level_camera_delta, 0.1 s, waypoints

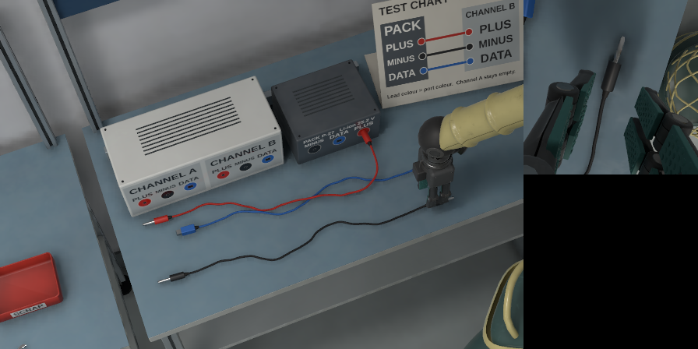R 272 1770 1009, 5 100 1, 28 0 -96, 40. Camera 1850, -6 85 52, 100 7 0

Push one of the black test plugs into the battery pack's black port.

R500502500500500500492
